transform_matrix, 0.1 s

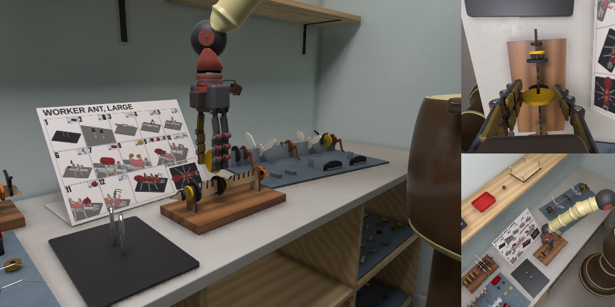R 320 601 143, 1 0 -100, 94 34 1, 58. Base. Camera -431 849 338, 90 -36 -23, -37 -93 0
matrix: -0.343 0.939 0.006 0.320 0.939 0.343 0.000 0.601 -0.002 0.005 -1.000 0.143; gripper: 0.058
base: 0.000 0.000 0.000

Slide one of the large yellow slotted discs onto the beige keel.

matrix: -0.344 0.939 0.007 0.318 0.939 0.344 0.001 0.605 -0.002 0.006 -1.000 0.135; gripper: 0.054
